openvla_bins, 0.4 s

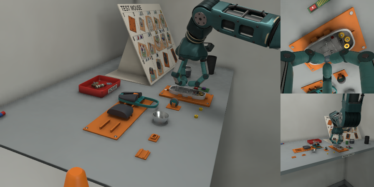R 149 -27 806, -9 93 37, 14 38 -91, 13, tips 0 -15 136, 12 7 137, -13 7 137. Base. Camera 307, 8 -92 -38

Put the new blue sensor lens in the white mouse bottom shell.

127 137 138 128 128 128 0 128 127 129 128 128 128 128 127 128 128 128 128
